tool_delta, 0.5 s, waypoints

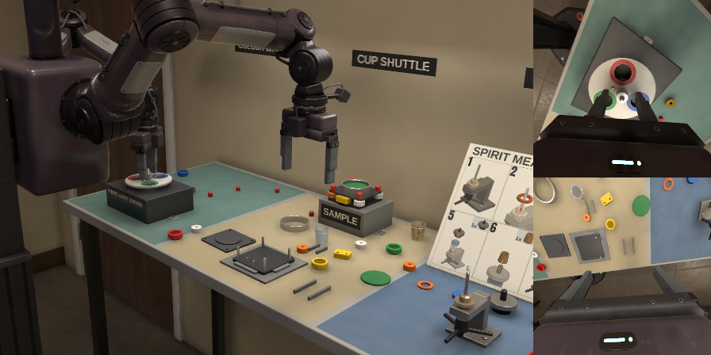R 85 366 1172, 0 100 0, 67 0 -74, 110. L -328 516 1631, 0 100 0, 30 0 95, 47. Base. Camera 1485, 0 31 95, 100 -1 0

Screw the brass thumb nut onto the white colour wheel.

R500500500500500500500 L487539458500500500500 B500500500
